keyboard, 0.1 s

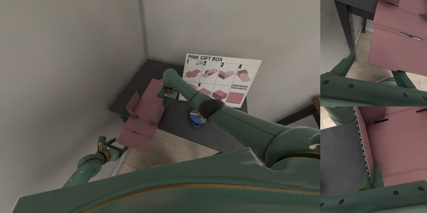R 30 584 396, -13 94 -32, -94 -1 34, 2. L -231 645 180, 28 70 65, 94 -6 -34, 90. Base. Camera 1461, 0 82 57, 100 0 0

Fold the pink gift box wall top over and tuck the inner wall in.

R> x1 L> r1 s1
